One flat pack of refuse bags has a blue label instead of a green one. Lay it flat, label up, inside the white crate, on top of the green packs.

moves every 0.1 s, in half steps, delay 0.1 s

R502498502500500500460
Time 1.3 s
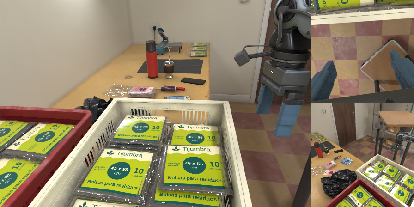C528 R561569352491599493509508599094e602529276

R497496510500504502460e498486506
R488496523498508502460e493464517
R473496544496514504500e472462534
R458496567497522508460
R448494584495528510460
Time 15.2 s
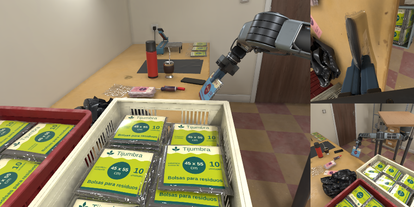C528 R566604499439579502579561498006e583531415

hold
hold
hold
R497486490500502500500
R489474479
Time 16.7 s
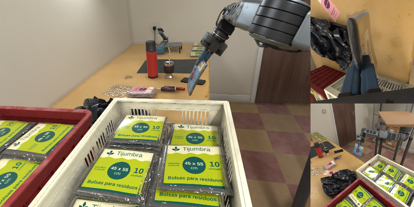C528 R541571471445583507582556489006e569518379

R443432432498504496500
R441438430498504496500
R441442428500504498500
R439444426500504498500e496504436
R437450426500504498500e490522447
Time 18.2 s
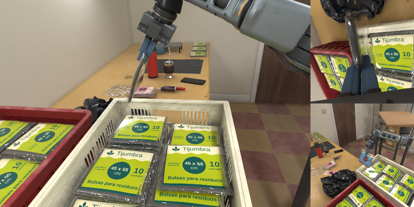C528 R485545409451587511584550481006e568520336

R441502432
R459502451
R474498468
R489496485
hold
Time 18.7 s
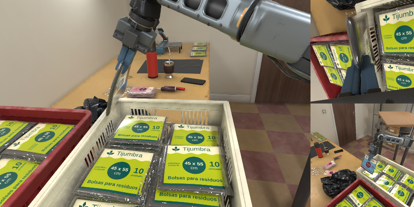C528 R473546395452587511584550480006e567522334

hold
hold
hold
hold
R504494502
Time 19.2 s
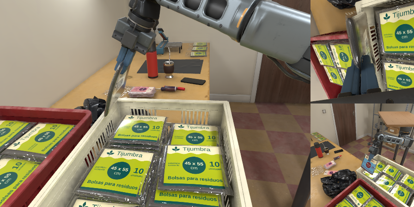C528 R472546395451587511584550480006e567522334

hold
R504494502
hold
hold
hold
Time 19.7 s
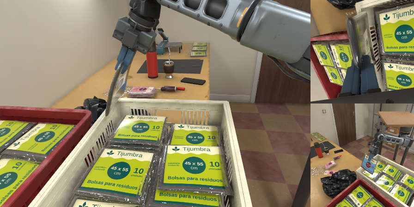C528 R473546395451587511584550480006e567522334

hold
hold
R504510500
R504528500e497526486
R504552498502500502500
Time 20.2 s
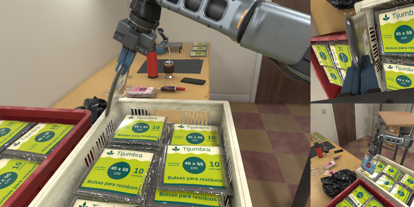C528 R473548395451587511584550480006e567523333

R506566496502500504500
R516566493502500506500
R526556494503500508500
R534548494503500512500
R540542493503500514500
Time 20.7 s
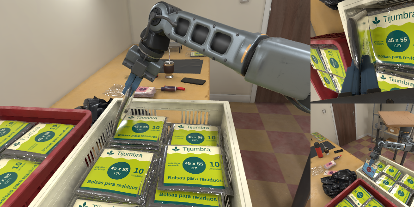C528 R476565394447584513582555481006e568533323

R542544493503500514500
R538546493503500514500
R534548494503502512500
R532546494503502512500
R528544494503500510500
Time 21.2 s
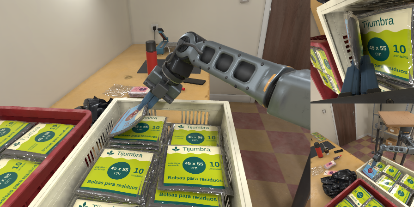C528 R486578392436576515574565482006e572541309

R526544494503500510500
R522540497503500508500
R516532497502500506500
R512530497500500504500
R510530497500500504500
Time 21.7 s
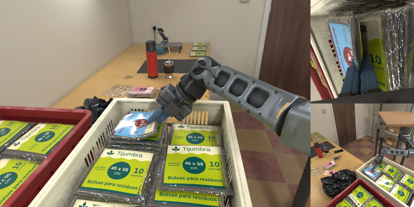C528 R491590391431570517568571484006e576550303

R510530499500500504500
R510522499
R506510500
hold
hold
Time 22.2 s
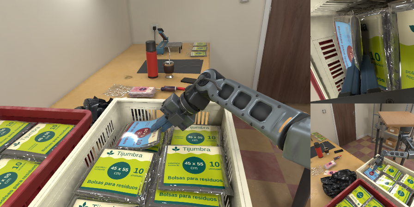C528 R493596390429569517567573484006e577555301

hold
hold
hold
R502498500
hold
R500498500
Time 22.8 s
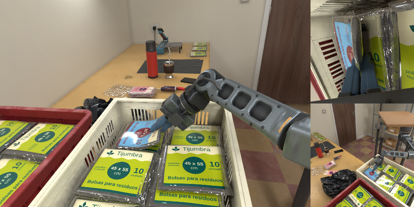C528 R493596390429569517567573484006e577555301

hold
hold
hold
R502496500500500502516
hold
hold
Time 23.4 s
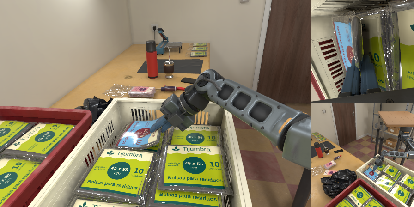C528 R492596390429568517566573484006e577555301

hold
hold
hold
hold
hold
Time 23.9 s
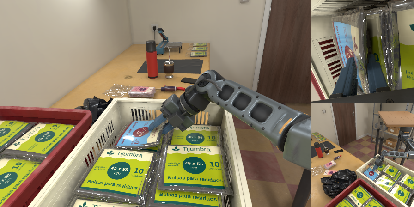C528 R492596390429568517566573484022e577555301

R508496499
R520492497
R532488494
R538486493
R538482493500500498500
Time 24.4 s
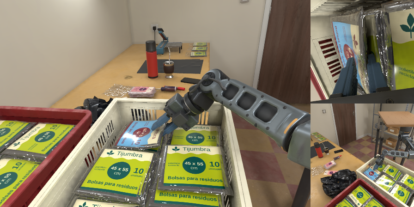C528 R496595389429568517566573484022e578555299

R534472494500500496500e505486488
R532454496497500492500e503472492
R528430496497500486500
R524410494495500482540
R522398495495500480540
